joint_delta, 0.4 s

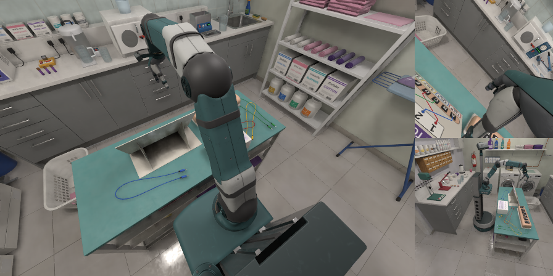R joints 1 25 72 61 -8, 650 -2 409, -25 -8 -96, 96 9 -26, 71, tips 15 -12 123, 16 105 124, 6 43 75. Torso joints 668. Base. Head -31 53. Camera 4 136 812, 52 -31 -80, -51 -86 0

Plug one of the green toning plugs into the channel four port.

R594519574382541474t500515502i500477489m500500500 B500500500
